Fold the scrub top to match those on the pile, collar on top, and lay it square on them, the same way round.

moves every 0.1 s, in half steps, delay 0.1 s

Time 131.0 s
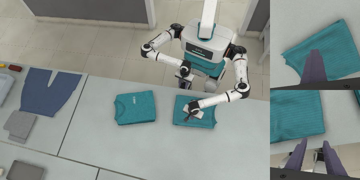C562 R527882440494599491416500554040e468812482 L536888377503600504416500554000e611814391

B500500424
R498500501500502500500 B500500421
L498500501 B500500419
B500500418
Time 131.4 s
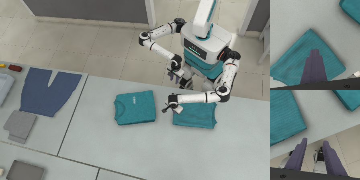C562 R511882454492599493432500573040e464812509 L506888391504600504431500573000e582814387

B500500418
B500500417
B500500417
L500500500 B500500419
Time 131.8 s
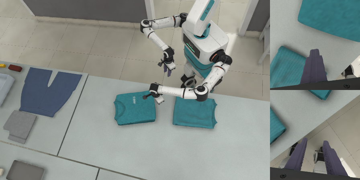C562 R499882474491599495453500588040e468812539 L477888414505600503452500588000e550814391

B500500420
B500500422
B500500424
B500500427
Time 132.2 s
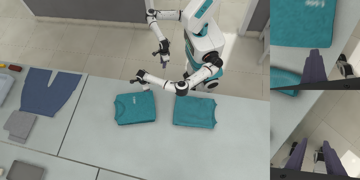C562 R493882495490599497476500597040e478812566 L457888442505600501475500597000e522814402

B500500430
B500500434
B500500438
B500500442
